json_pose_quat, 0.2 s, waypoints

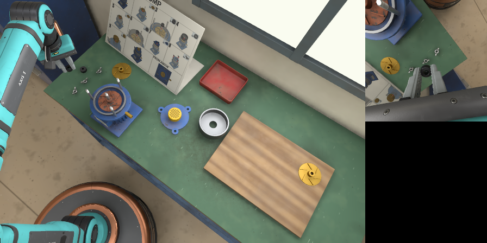R 599 134 179, 0 -1 -100, -64 76 -1, 20. Camera 226 -367 922, 36 8 -93, 27 -96 2
{"arm": {"position": [0.599, 0.134, 0.179], "rotation": [0.000, 0.343, -0.939, 0.006], "gripper": 0.020}}

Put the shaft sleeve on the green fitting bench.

{"arm": {"position": [0.618, 0.189, 0.133], "rotation": [-0.001, 0.346, -0.938, 0.000], "gripper": 0.000}}
